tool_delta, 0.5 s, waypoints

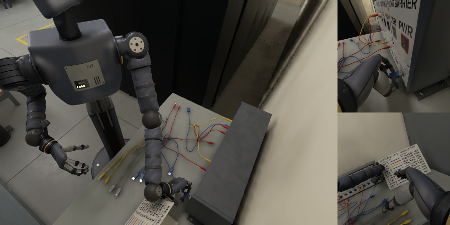R -332 737 353, 87 46 19, 30 -20 -93, 96, tips 15 -12 123, 21 106 124, 4 106 125, -13 107 122, -28 104 102. L 116 922 252, 44 86 -24, -56 6 -83, 5, tips 16 -33 106, 18 -60 109, 6 -45 62, -10 -43 56, -22 -42 51. Base. Camera 979, 2 77 64, 100 -3 0

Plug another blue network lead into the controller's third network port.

R500501501500500500500t500500500i500500500m500500500r500500500l500500500 L502499502500500500495t506477485i505524482m500500500r500499499l500500500 B500500500
